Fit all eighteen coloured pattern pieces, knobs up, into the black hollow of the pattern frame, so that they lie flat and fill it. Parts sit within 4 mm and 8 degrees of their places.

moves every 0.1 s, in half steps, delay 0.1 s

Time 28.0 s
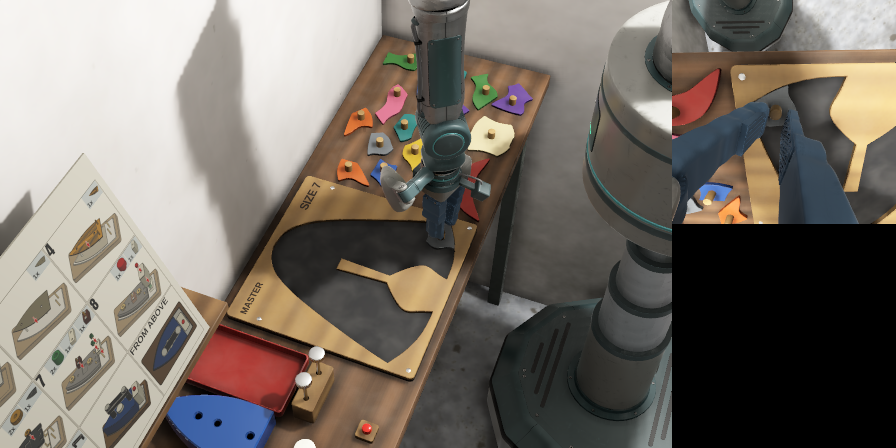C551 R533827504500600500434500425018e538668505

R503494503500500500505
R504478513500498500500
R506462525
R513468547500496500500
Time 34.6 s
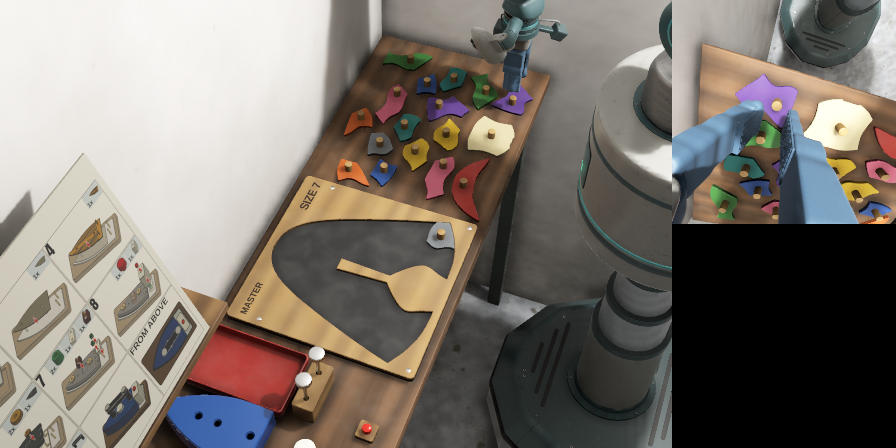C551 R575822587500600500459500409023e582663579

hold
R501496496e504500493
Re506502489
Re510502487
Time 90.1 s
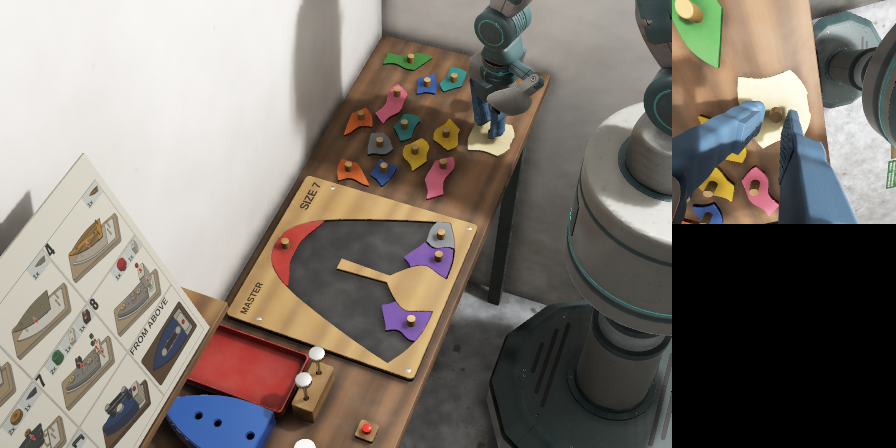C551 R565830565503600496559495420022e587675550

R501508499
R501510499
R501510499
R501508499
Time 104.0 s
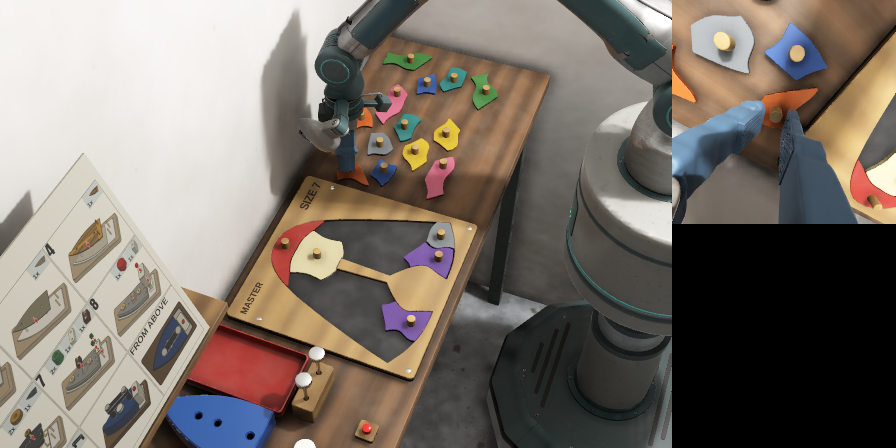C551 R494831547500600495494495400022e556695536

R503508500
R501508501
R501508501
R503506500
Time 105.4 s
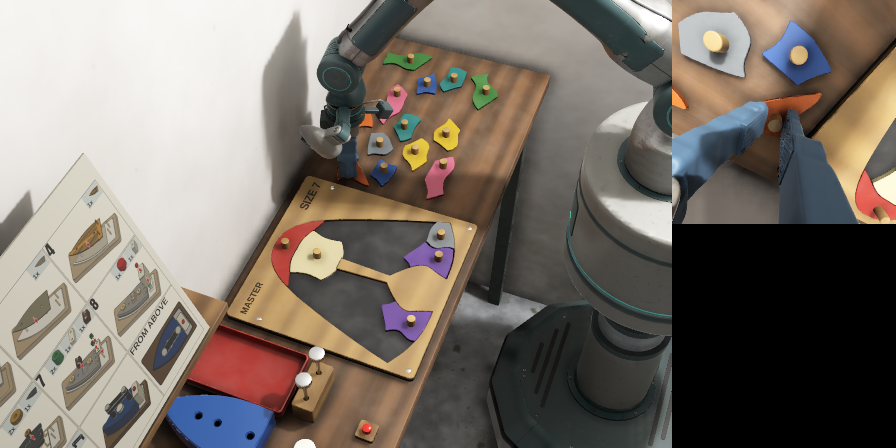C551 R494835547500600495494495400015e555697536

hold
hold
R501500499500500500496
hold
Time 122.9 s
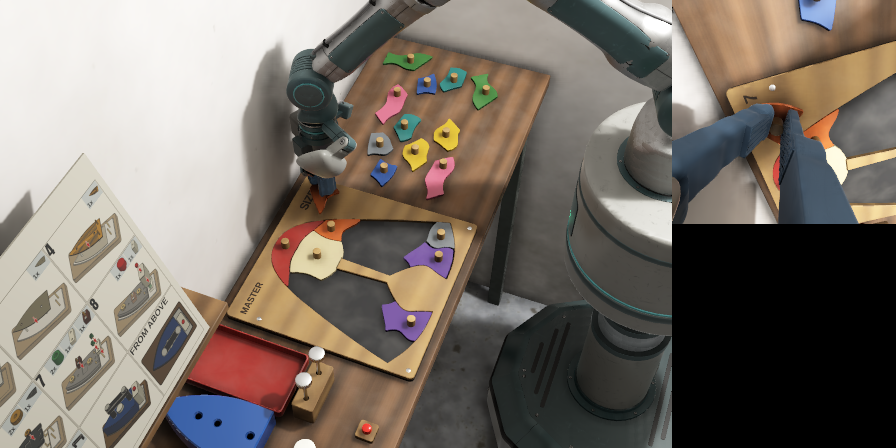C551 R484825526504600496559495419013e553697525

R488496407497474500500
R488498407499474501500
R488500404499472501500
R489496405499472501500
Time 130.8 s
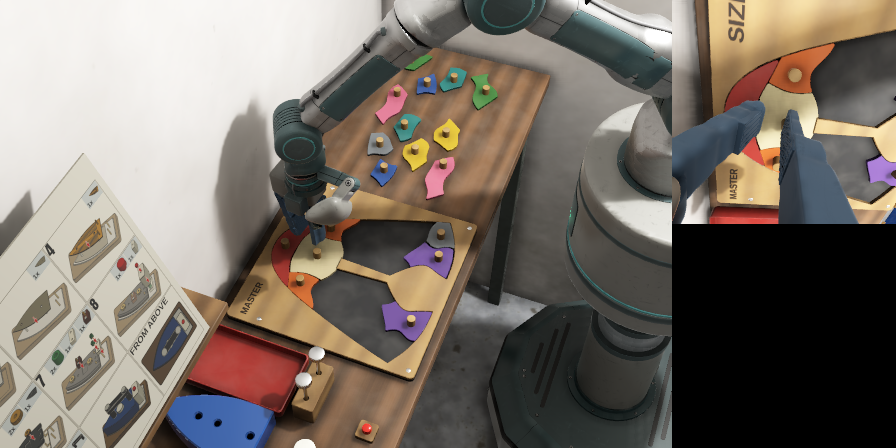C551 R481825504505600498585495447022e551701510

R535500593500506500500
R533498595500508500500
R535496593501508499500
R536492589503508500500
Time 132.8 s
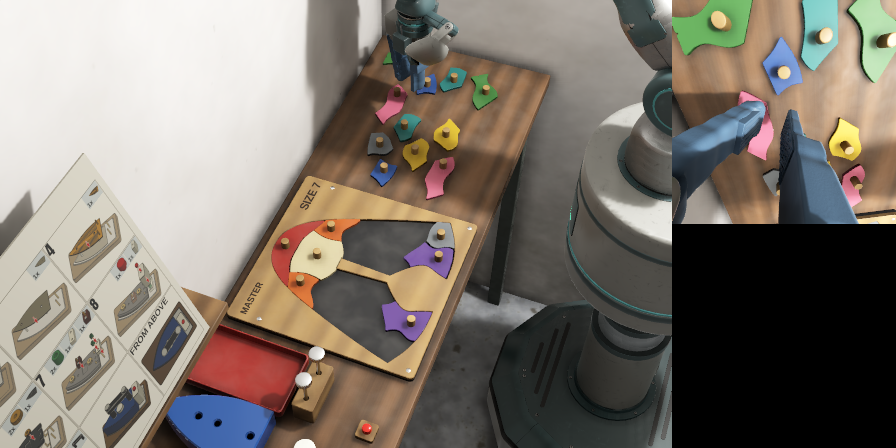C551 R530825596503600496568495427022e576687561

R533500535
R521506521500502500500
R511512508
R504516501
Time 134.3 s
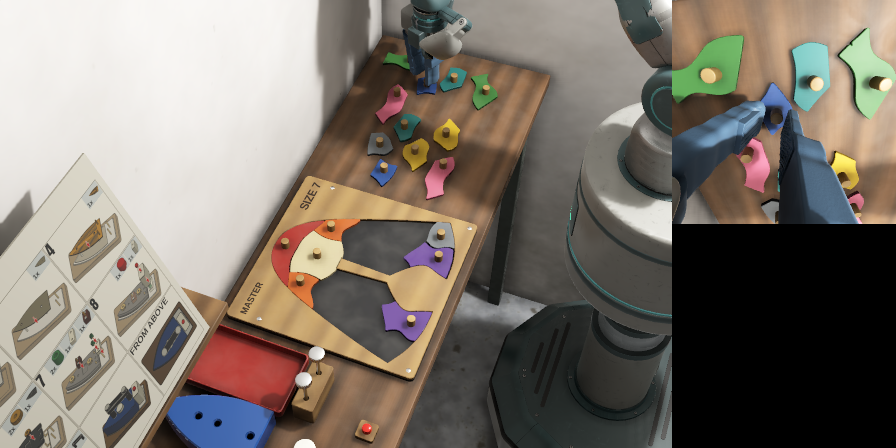C551 R536830603503600496566494425022e578690567

hold
hold
R503498497
R504502496
R503506497
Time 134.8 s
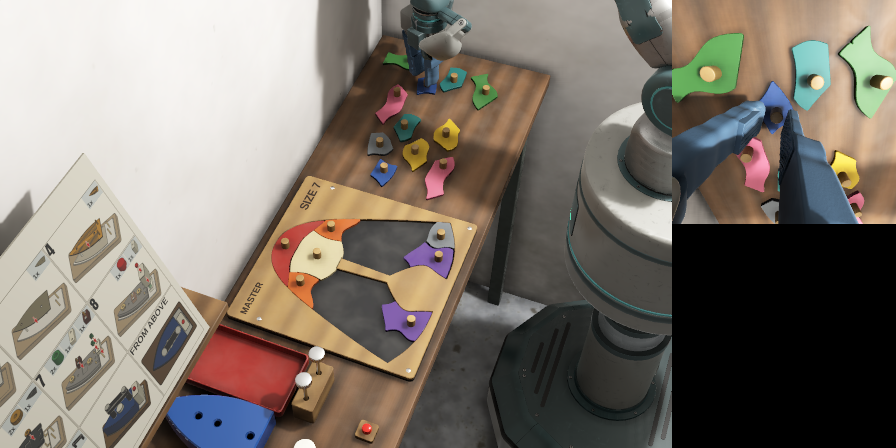C551 R536830603503600496566494425022e577690567

R501508499
R501508499
R503508497
R501508496
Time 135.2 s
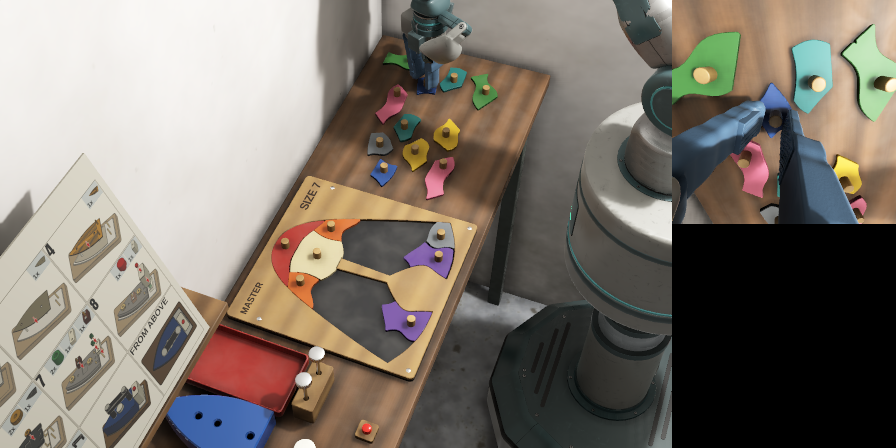C551 R537833603504600496566494425022e577691568

R500506497
R499504499
R500504500
R501502499
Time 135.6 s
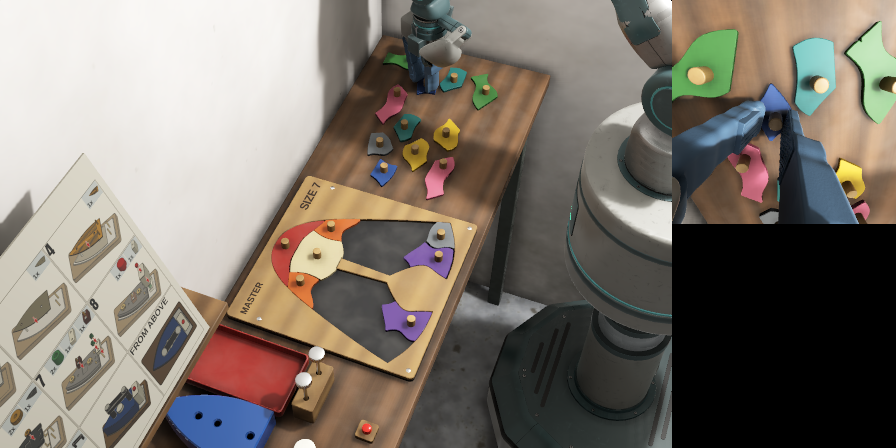C551 R536835603503600496566494425022e576692569

R501498499
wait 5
R501498499500500500488
hold
hold
hold
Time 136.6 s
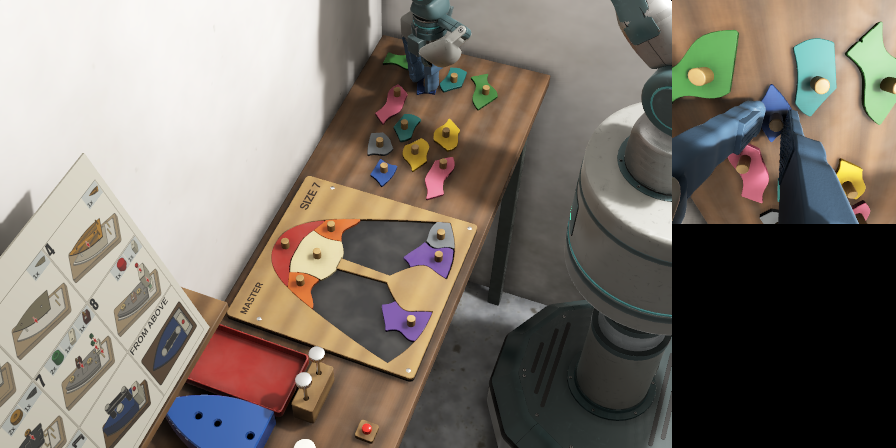C551 R536835603503600496566494425018e576693569

R501498496501500501495
hold
hold
hold
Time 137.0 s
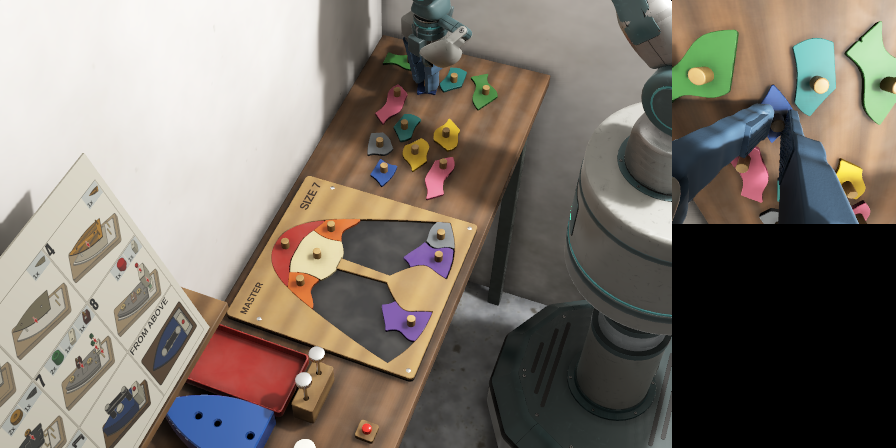C551 R536834603503600496566495425013e576692569

R501494499
R501490499
R501480499
R501470499
R501464501
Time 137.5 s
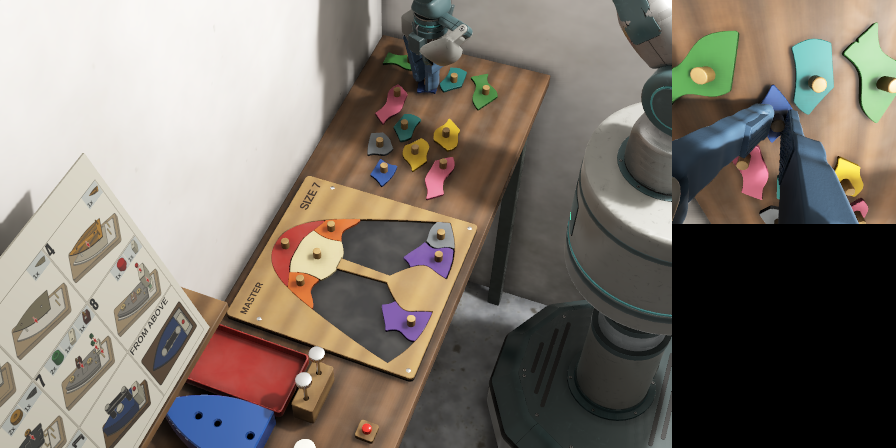C551 R536833603503600496566495425013e577691568

R501466499
R496476487500496497500
R487486473500492497500
R476492456500486500500
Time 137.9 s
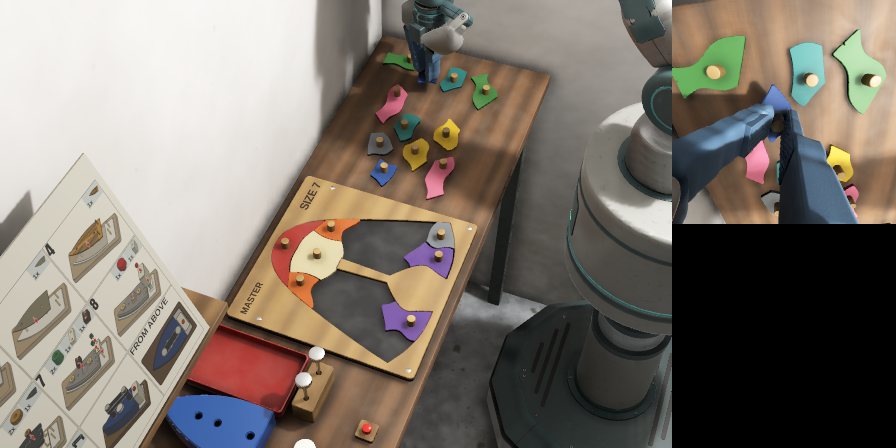C551 R536826602503600496567495426013e579688565

R469496441500478500500
R461500425500472500500
R456502414497470500500
R454500410497468500500
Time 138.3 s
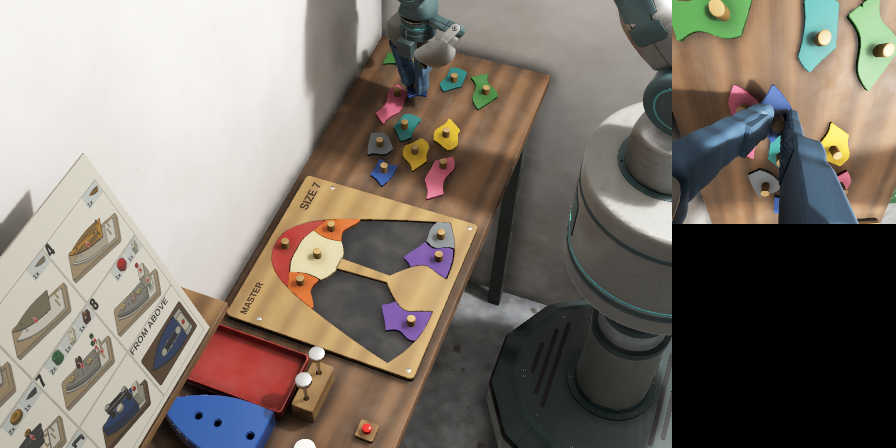C551 R529826590505600497578494437013e575687558

R453496408499466501500
R456494406499468501500
R458494406499468501500
R461496405499468499500
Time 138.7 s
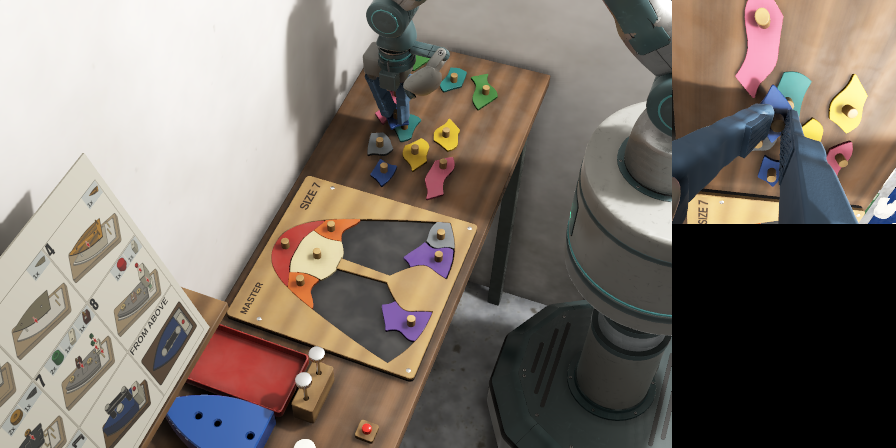C551 R519826570506600498591494458013e569686547

R465496404499466499500
R471498404499466501500
R473498405499468501500
R475496405497468500500
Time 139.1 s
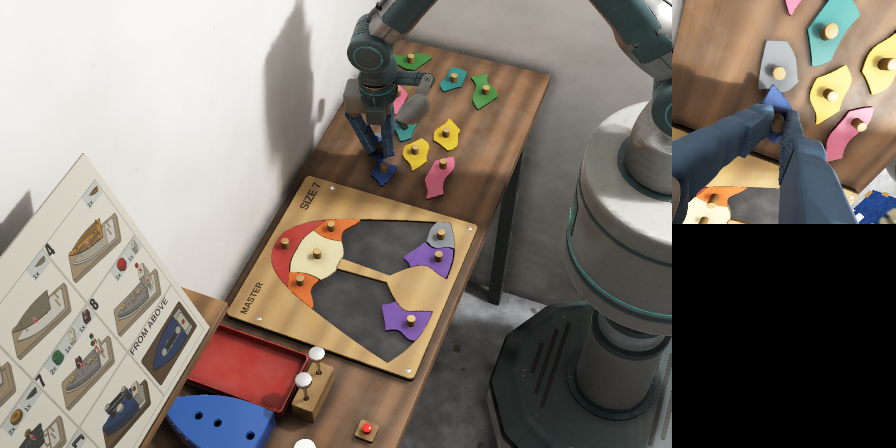C551 R511826549507600500598493482013e565687535

R475496405497468500500
R478496405499468501500
R481498403500468500500
R484496403499468499500
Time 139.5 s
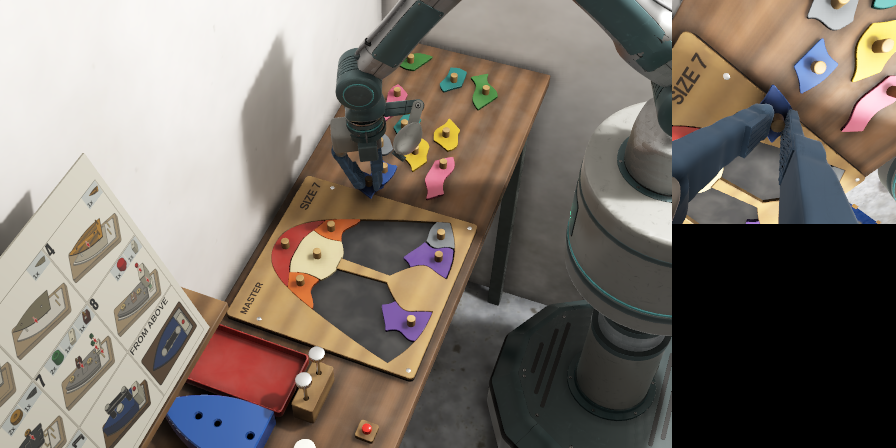C551 R505825528507600501600493507013e562688524

R482494404497468500500
R487494414497472500500
R491498424500476500500
R495502445499482501500
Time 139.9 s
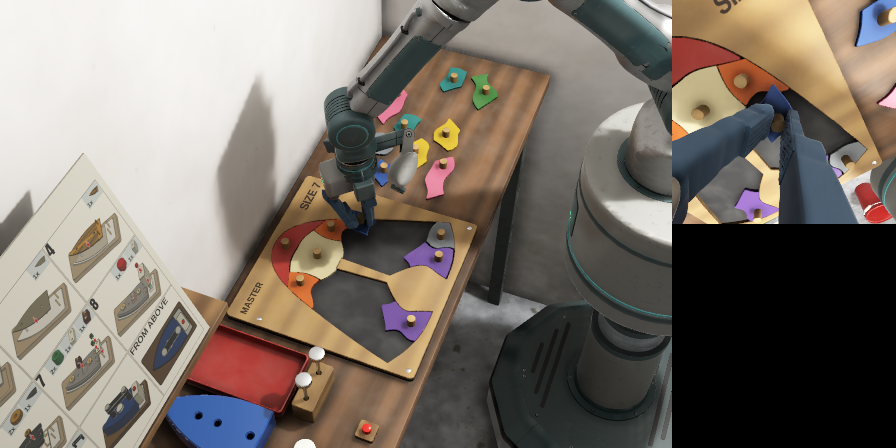C551 R501825508507600503595492530013e560690512

R498506465499488501500
R501510484
R504516496
R501516501
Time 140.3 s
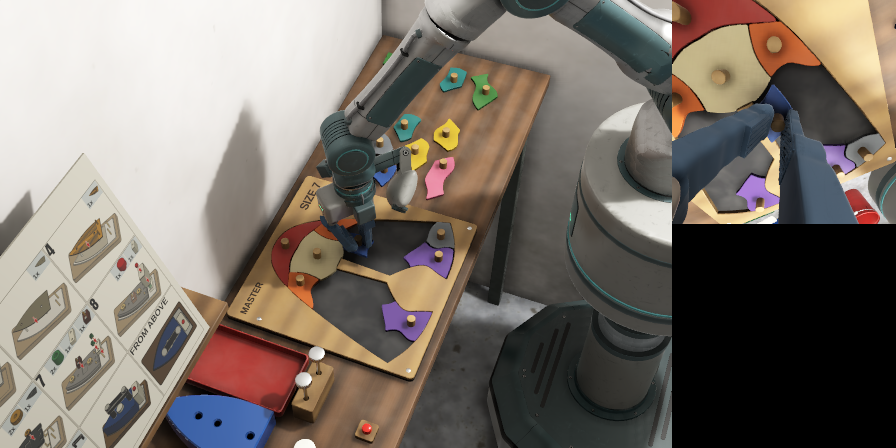C551 R500827499507600504592492539013e559691507

R500512503
R501506501
R503504500
hold
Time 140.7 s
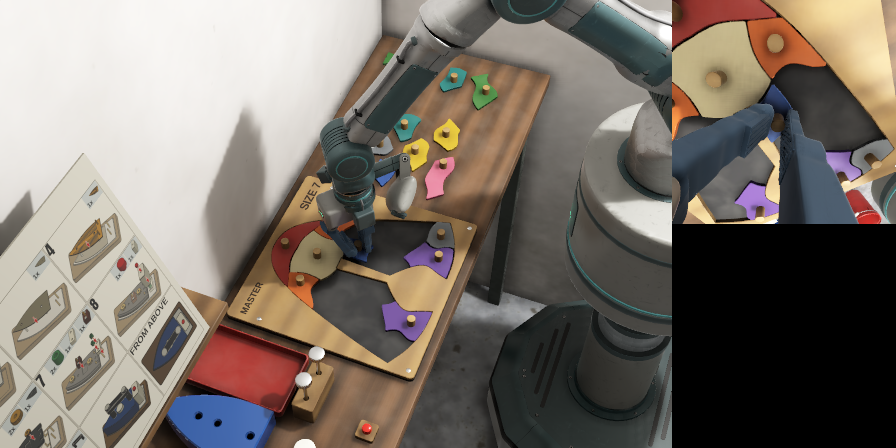C551 R500830499507600503592493539013e557693507

hold
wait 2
R503496503
R503496506
hold
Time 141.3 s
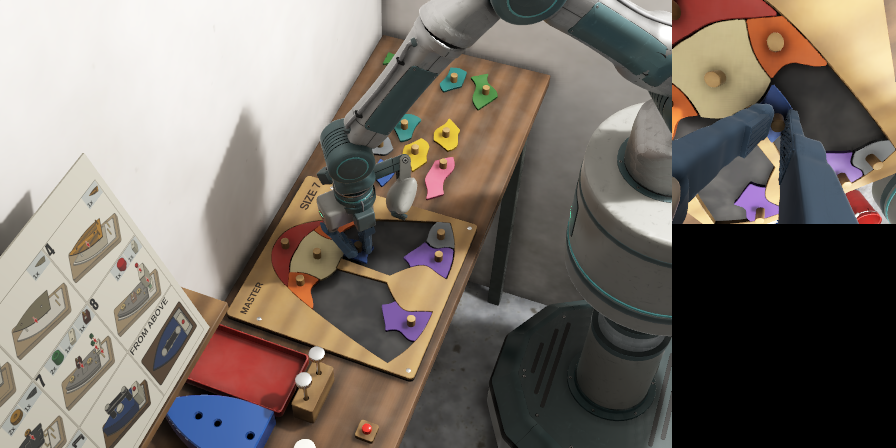C551 R500831499507600503592493539013e557693507

hold
hold
R503498500501500499500
hold
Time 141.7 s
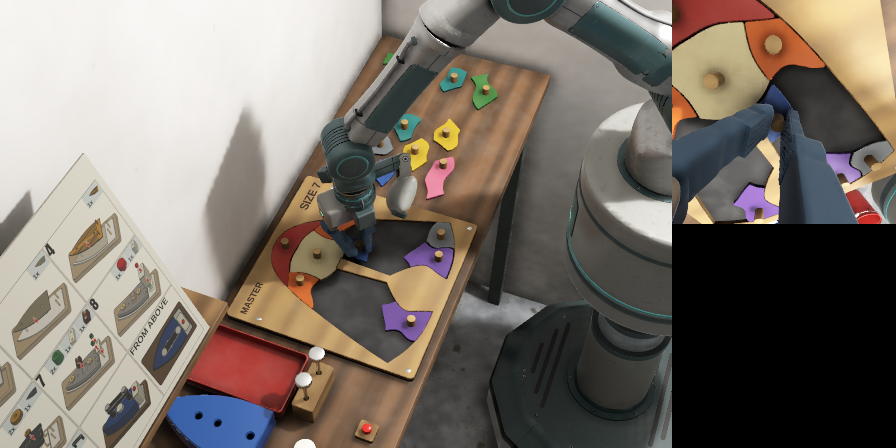C551 R500830499507600503592493539013e557693507

R503500500503500500500
R503500500
R503502500
R504502501
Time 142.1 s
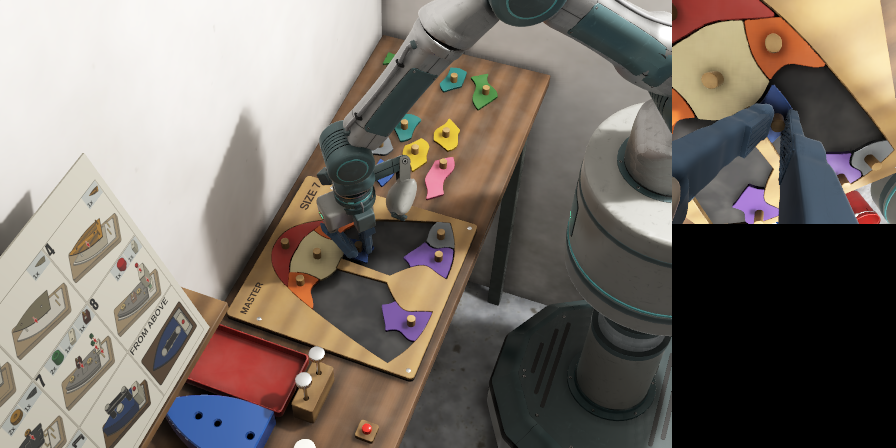C551 R500831499507600505592491539013e557694506

R504502501
R503502500
R501502499
hold
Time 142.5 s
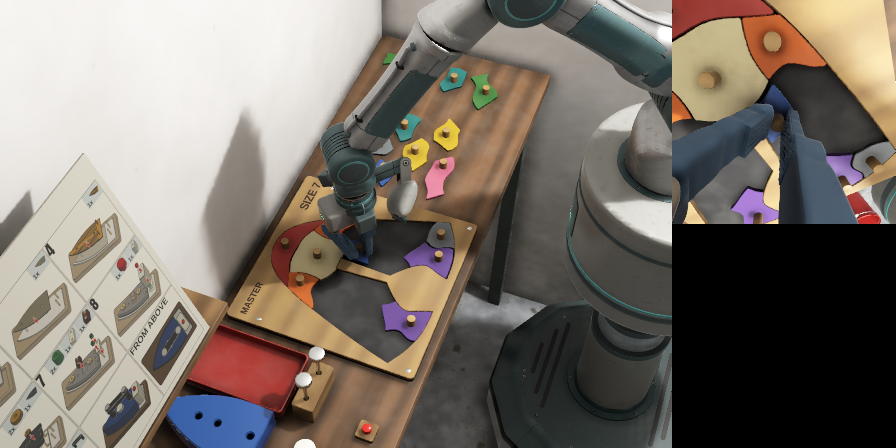C551 R501832499507600505592491539013e556694506

R501498499
R500498500
R500498500
R501498499
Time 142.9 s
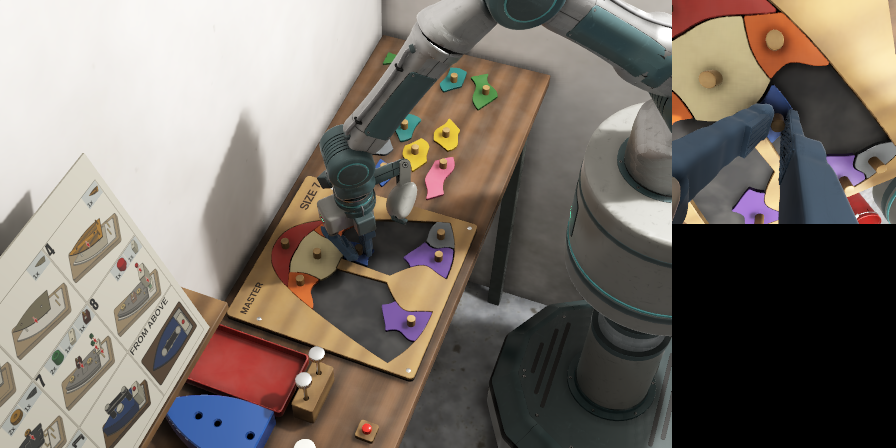C551 R500832499507600505592491539013e556695506

hold
hold
hold
R500500503
R500500503500500500515
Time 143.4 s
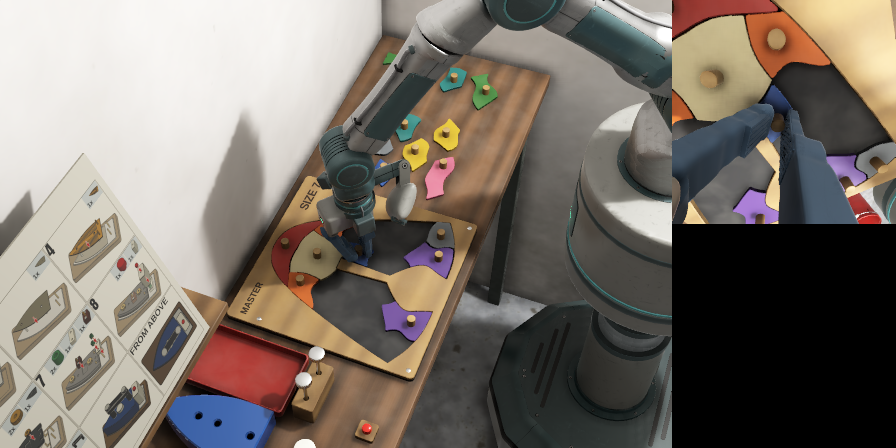C551 R500833498507600505592491539013e556695506

R500500503500498500507
hold
R501498501500500500500
hold
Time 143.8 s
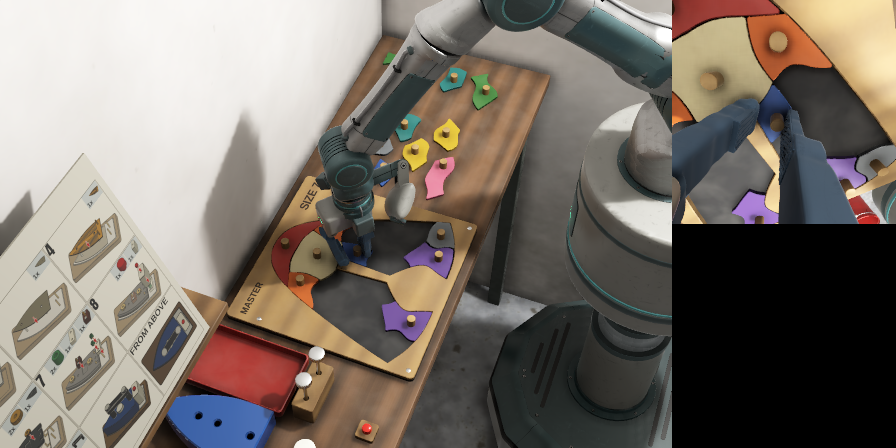C551 R500833499507600505591491540028e555695506

hold
hold
R506496503
R507494504
R507486504
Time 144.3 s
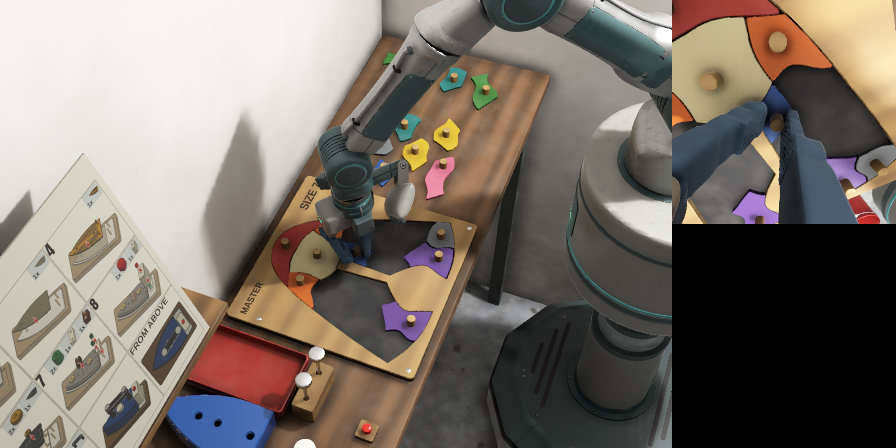C551 R500833499508600505591491540020e555695506

R506478500
R503472500
R503470500
R503480503
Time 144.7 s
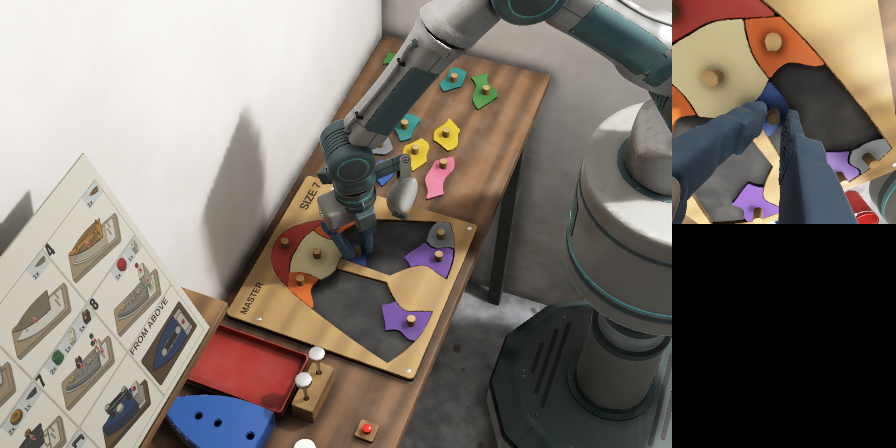C551 R500829499507600505591491540020e558693506

hold
hold
hold
R504488507500504500505
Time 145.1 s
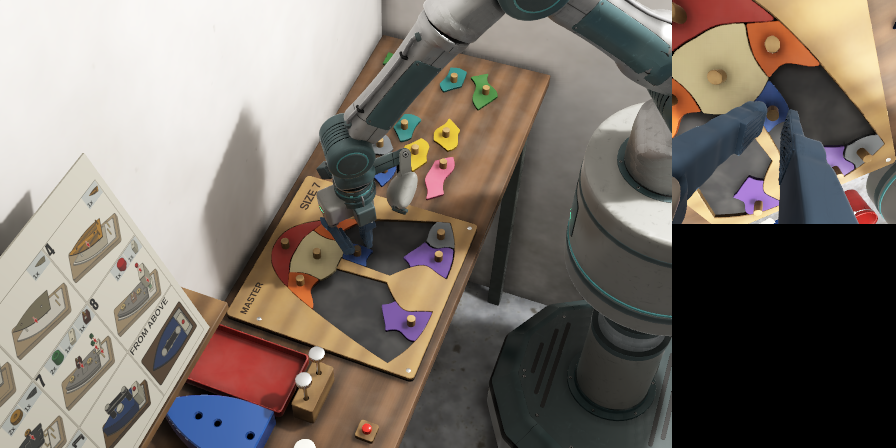C551 R501827499508600505591491540020e559692506

R507482518499508501500
R512486537499516501500
R513494552499522501497
R512496565499526501500
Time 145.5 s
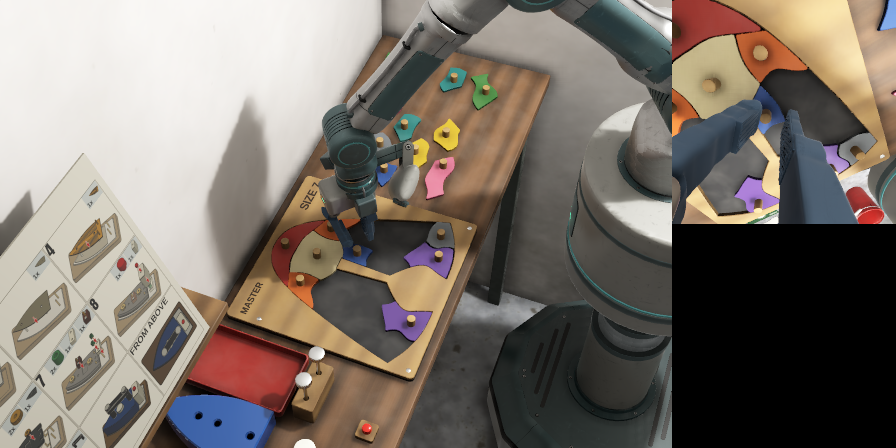C551 R502825503507600504594492533025e560690509

R513496572500530500500
R516496575500532500500
R520498573501532501500
R523496571501532501500
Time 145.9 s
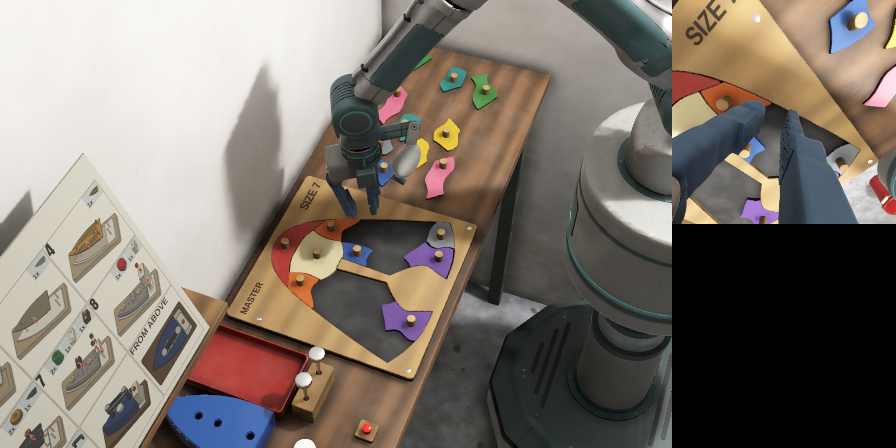C551 R504825518507600501599492512022e561688518

R523494568500532503500
R523496571499532501500
R523498571500530500500
R523500565501528501500
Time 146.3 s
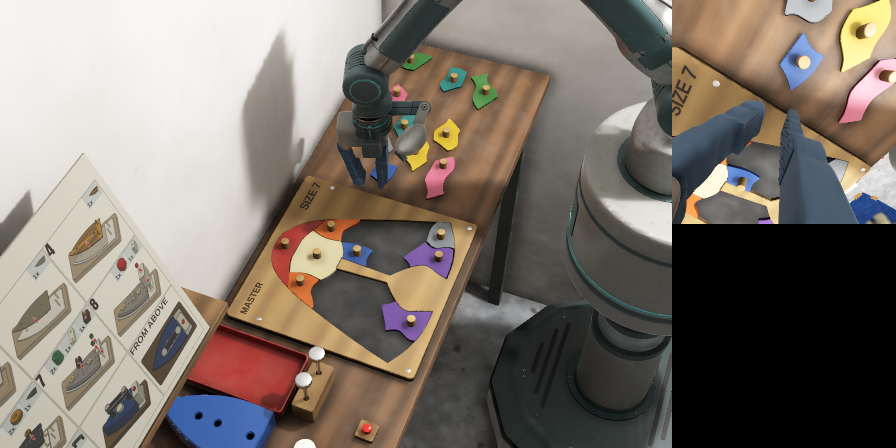C551 R509825534506600499599494487022e564686527

R522500555501524501500
R516502538501516501500
R509504523501510501500
R504510510
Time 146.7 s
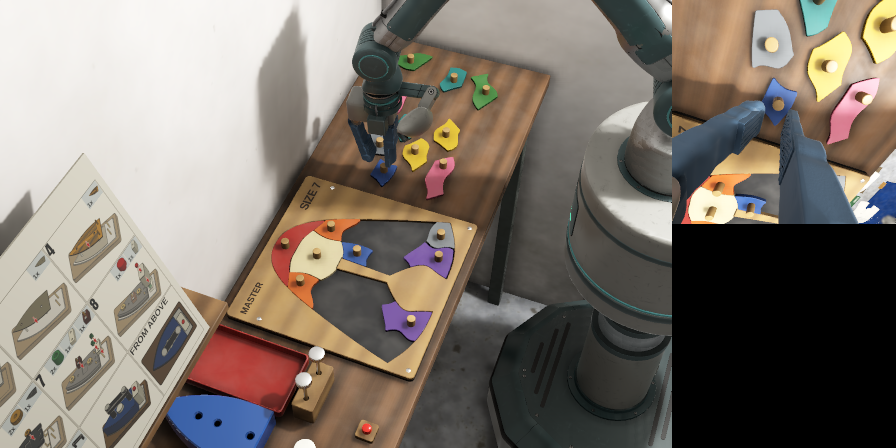C551 R513825546505600498595495470022e566685534

R503516503
R503514500
R503508500500500500500
R503504500
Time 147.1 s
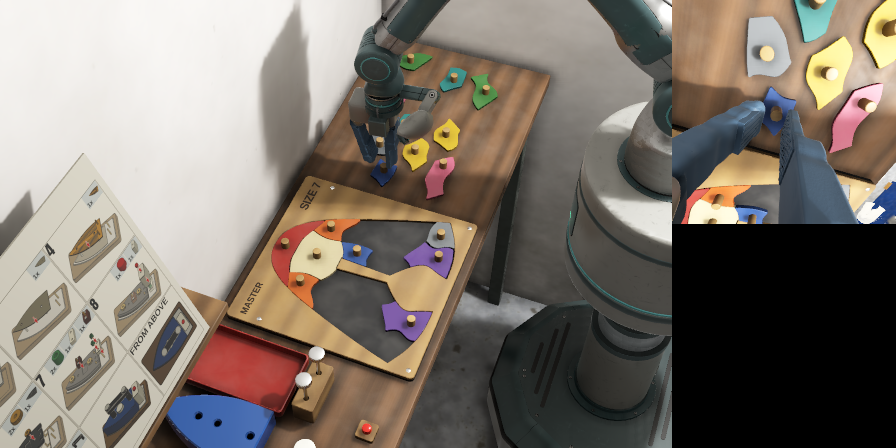C551 R513828547505600498595495468022e564687535

hold
hold
R501498499
hold
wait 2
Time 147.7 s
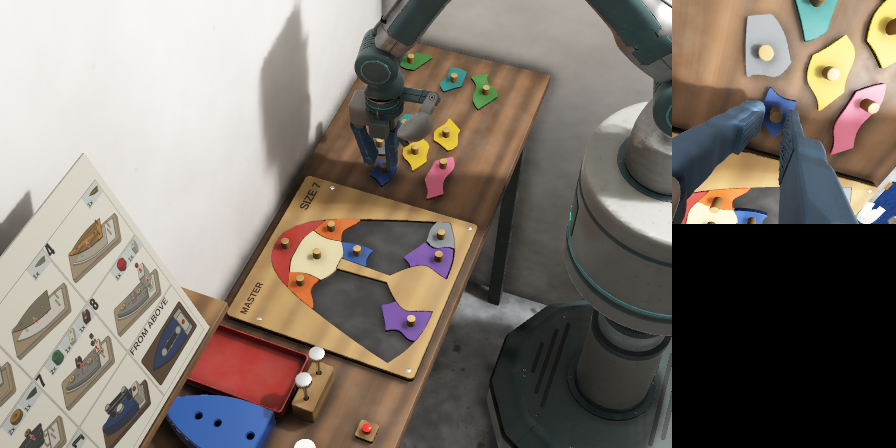C551 R513829547505600498595495468022e564687535

R503500500
R501504499
R501508499
R503510500
R503510500
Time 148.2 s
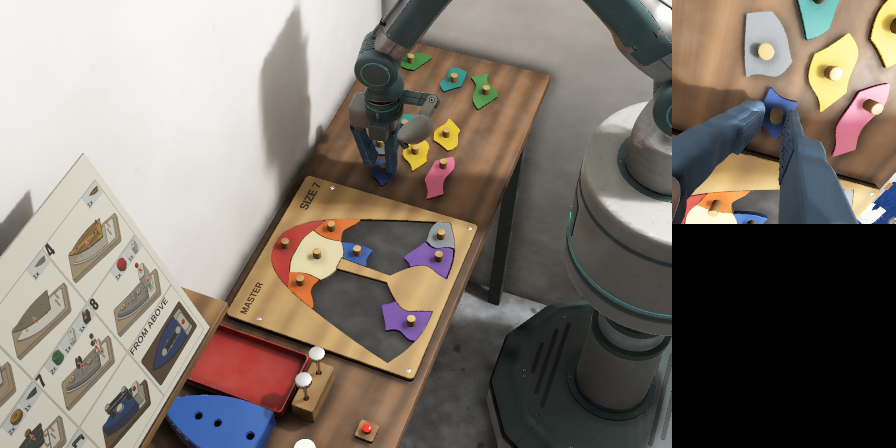C551 R513831547505600498595495468022e563688535

R501510501
R501508501
R503506500
R503504500
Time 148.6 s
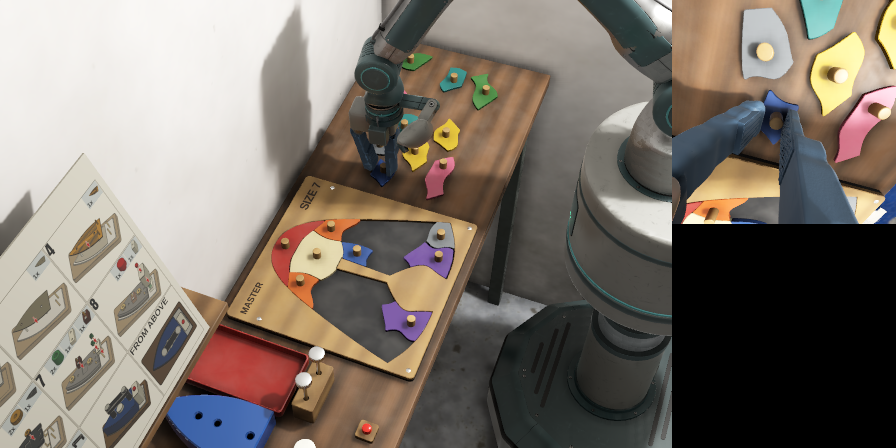C551 R513834547505600498595495468022e562690536

R503502500
R501502501
R501502501
hold
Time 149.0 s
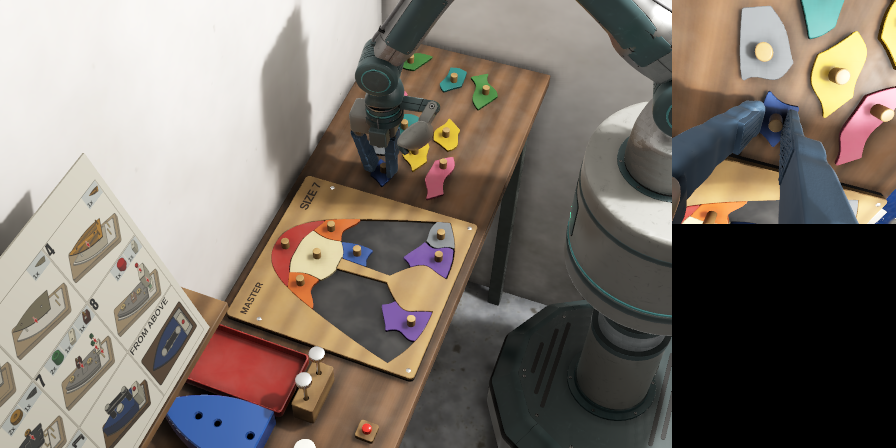C551 R513835547505600498595495468022e561690536

R503498500
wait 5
R501498499500500500488
hold
hold
R501498501
R501500501500500500495
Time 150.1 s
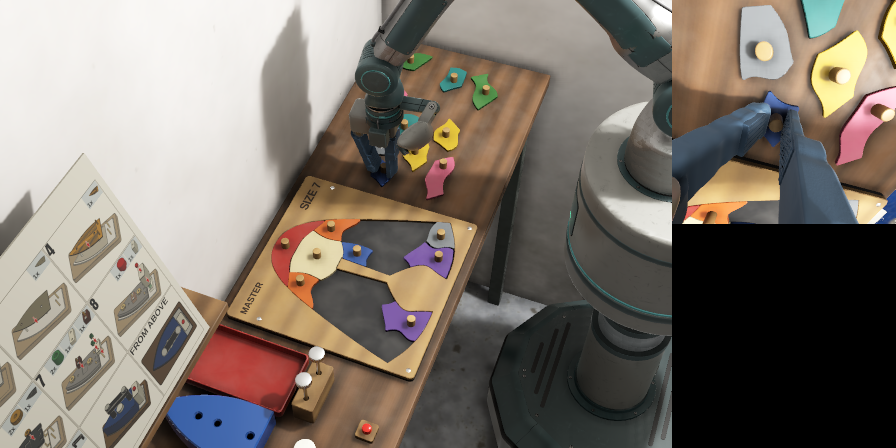C551 R513834547505600498595495468014e561690536

hold
hold
hold
R503496500
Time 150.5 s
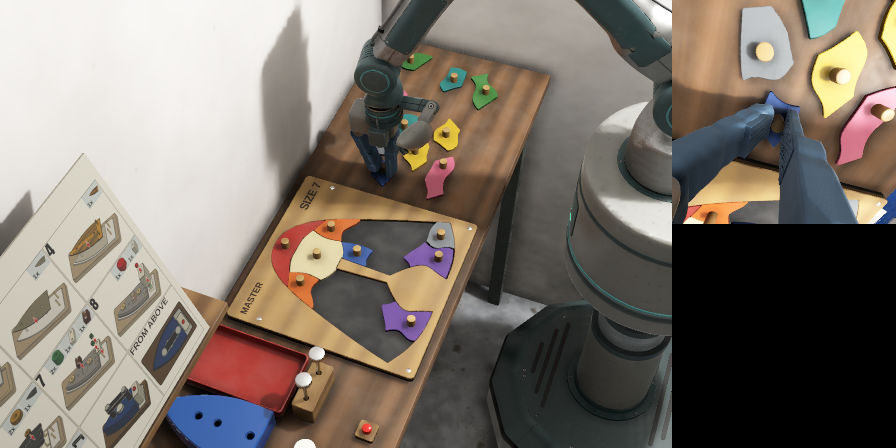C551 R513835547505600498595494468013e561690536

R503490500
R504480499
R503472497
R501468499
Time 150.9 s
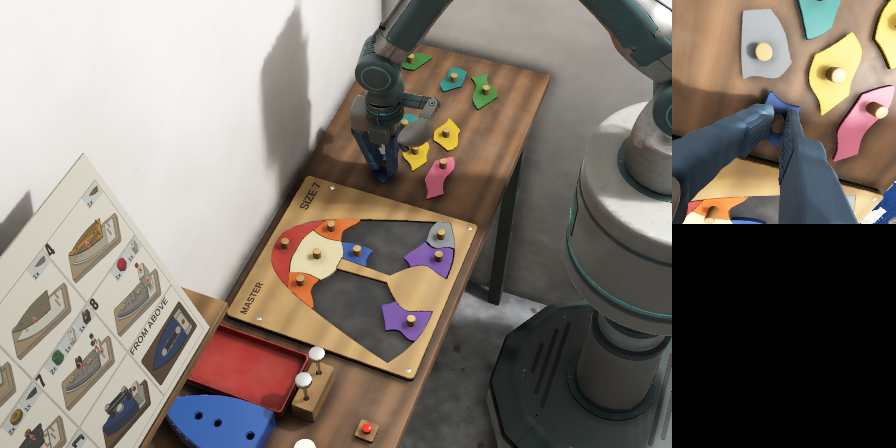C551 R513832547505600498595494468013e562689535

R500468500
R499474496500504500500
R496480487500510500500
R490490476500516500500
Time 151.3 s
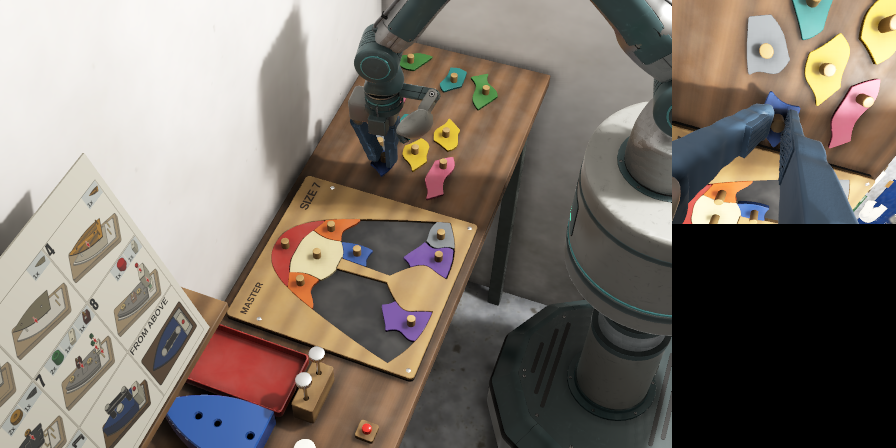C551 R513826546505600498594495466013e565686534

R484494465500522500500
R480496458500528500500
R477494452500532500500
R478496451497534500500
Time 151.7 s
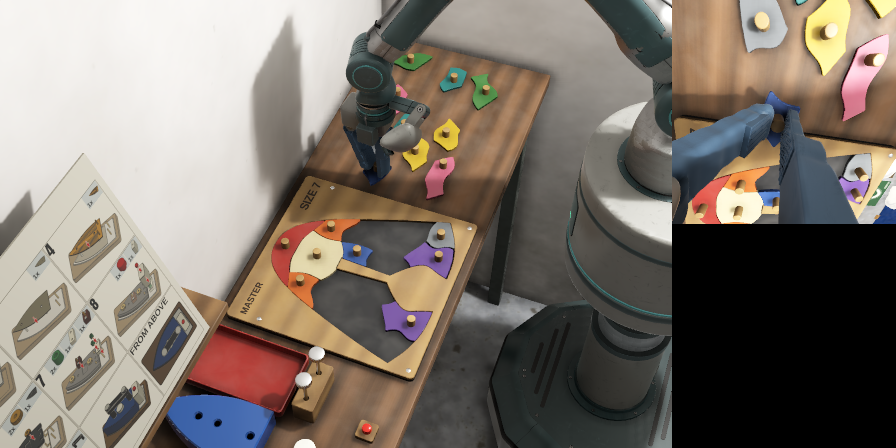C551 R509825538505600498586494449013e564686530

R480496449497534500500
R480498449499534501500
R478498448500534500500
R483498446499534501500
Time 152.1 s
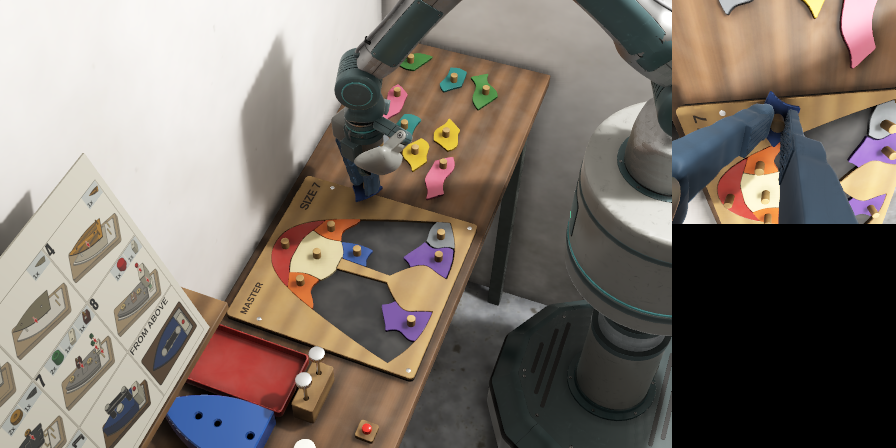C551 R504825526505600496570494428013e562687525

R484498448499534501500
R487500448499534501500
R486500446499534499500
R486498446499534501500
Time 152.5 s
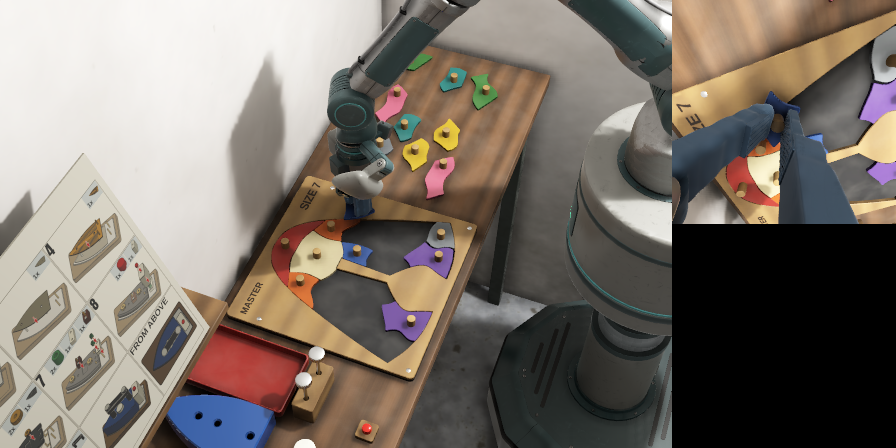C551 R500826515504600495548494413013e560689519

R486494449499534501500
R487494448499534501500
R485496444497534500500
R485498444500534500500
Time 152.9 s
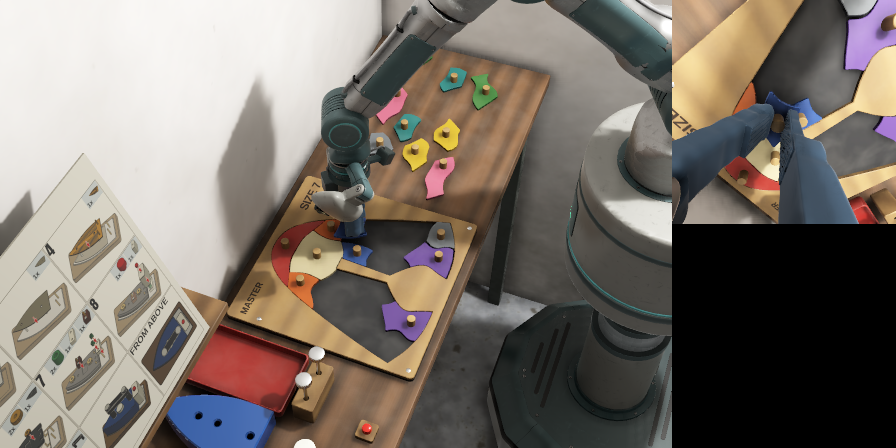C551 R496825503502600494524494403013e559690513

R488498446500534500500
R488498446499534501500
R488500446499534501500
R490498448499530501500
